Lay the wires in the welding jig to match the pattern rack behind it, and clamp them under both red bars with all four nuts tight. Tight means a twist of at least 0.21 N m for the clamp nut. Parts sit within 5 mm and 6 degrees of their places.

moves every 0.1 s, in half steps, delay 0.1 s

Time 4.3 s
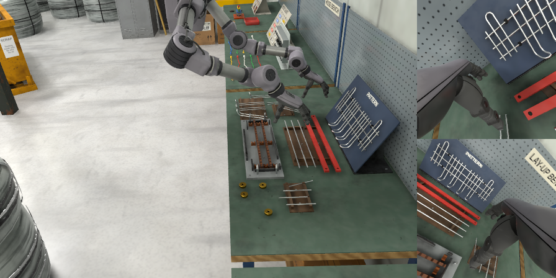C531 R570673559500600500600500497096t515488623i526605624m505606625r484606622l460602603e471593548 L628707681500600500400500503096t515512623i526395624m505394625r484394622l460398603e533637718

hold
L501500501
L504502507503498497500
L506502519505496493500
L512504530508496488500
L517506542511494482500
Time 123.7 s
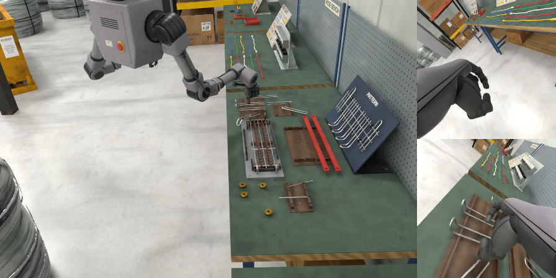C531 R544722706500600500521500598022t515521608i523572609m505543574r489540566l473537559e479667632 L403690786500600500477500403002t515466608i522441609m505457574r489460566l473462560e338659708

R500536500
R500544500
R500542500
R499534499
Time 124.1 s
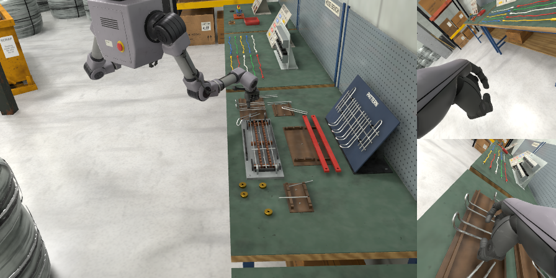C531 R544731706500600500521500598022t515521608i523572609m505543574r489540566l473537559e480666633 L403690786500600500477500403002t515466608i522441609m505457574r489460566l473462560e338659708

R499522499
R500514500500500500500
R500512500
hold
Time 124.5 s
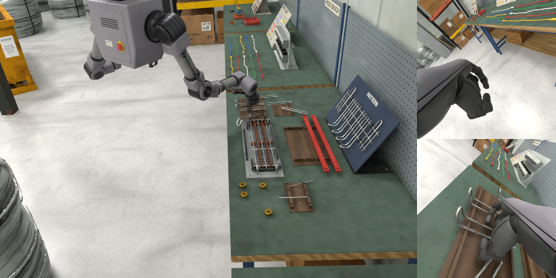C531 R544735706500600499521501598022t515521608i523572609m505543574r489540566l473537559e481666633 L403690786500600500477500403002t515466608i522441609m505457574r489460566l473462560e338659708

hold
hold
Rt500504500i500497500
Rt500505500i499495500
hold
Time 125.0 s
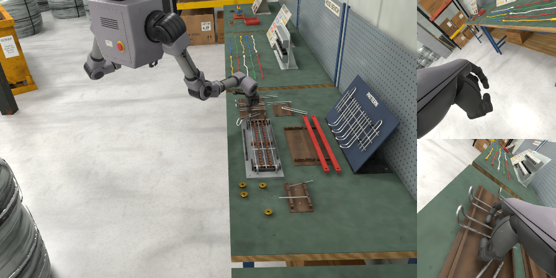C531 R544735706500600500521500598020t515523608i523571609m505543574r489540566l473537559e481666633 L403690786500600500477500403002t515466608i522441609m505457574r489460566l473462560e338659708

Ri499495500
Ri499495500
Rt500501500i499495500
Rt500502500i499495500
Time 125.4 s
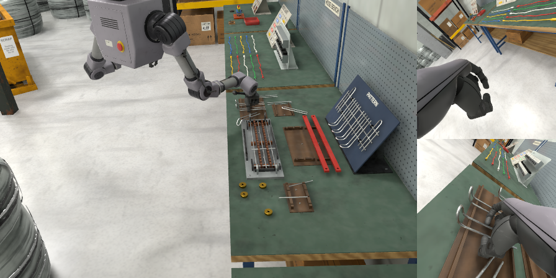C531 R544735706500600500521500598013t515526608i522565610m505543574r489540566l473537559e481666633 L403690786500600500477500403002t515466608i522441609m505457574r489460566l473462560e338659708

Rt500499500i500499500
Rt500501499i500498499m500500499r500500499l500500499
Rt501503498i500497498m500500497r500500497l500500498
Rl500500497
Rt501505499i500495498m500500497r500500497
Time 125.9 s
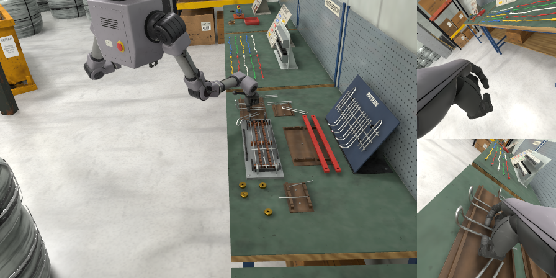C531 R544735706500600500521500598011t516527608i522563609m505544572r489541564l473537558e481666633 L403690786500600500477500403002t515466608i522441609m505457574r489460566l473462560e338659708

Rt500504499m500500497r500500497l500500498
Rm500500497l500500498
Rm500500497r500500497l500500498
R500496500t501506498i500493497m500500497r500500497l500501498
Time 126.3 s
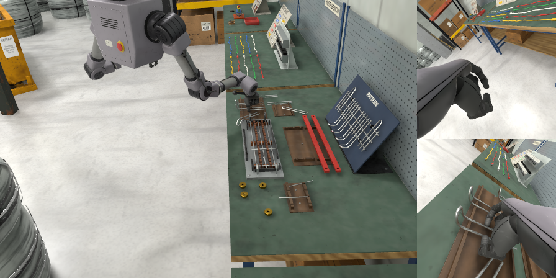C531 R544735706500600499521500598011t515527608i522562609m505544568r489541561l473537555e481666633 L403690786500600500477500403002t515466608i522441609m505457574r489460566l473462560e338659708

R500488500t501507498m500500497
R500472500t501509497i499492496m500501498r500501498l500501499
R500456500i499491496m500501498l500501499
R501438499t501510497r500501499l500501498
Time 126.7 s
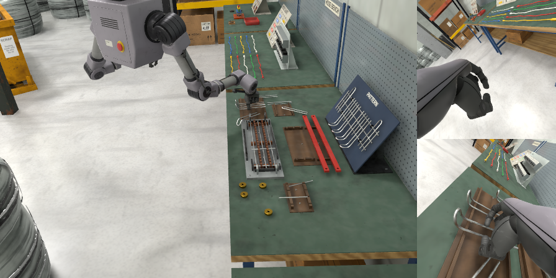C531 R544729706500600500521500598011t515527608i522562609m505544565r488541558l473538553e479666633 L403690786500600500477500403002t515466608i522441609m505457574r489460566l473462560e338659708

R502420496t502511496i499490495r500501499
R500420473
R497442438m500500498r500501499l500501499
R495468404
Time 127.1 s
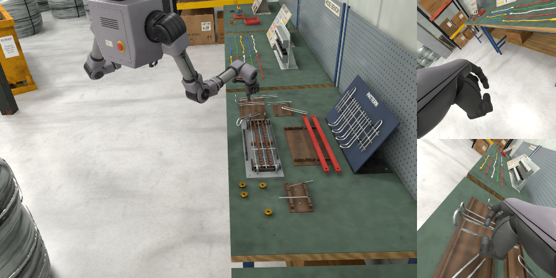C531 R544714700501600500521500598011t514527609i522562609m505545564r488542557l472539552e477669626 L403689787500600500477500403002t515466608i522441609m505457574r489460566l473462560e338659708

R494488385
R495498374
R495502371
R494502370
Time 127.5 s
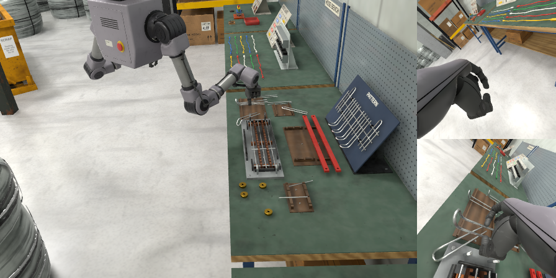C531 R543712674501600500521500598011t514527609i522562609m505545563r488543557l472540551e478672599 L403690786500600500477500403002t515466608i522441609m505457574r489460566l473462560e337659708

R494502372
R495502374
R495504377501498501500
R495522401
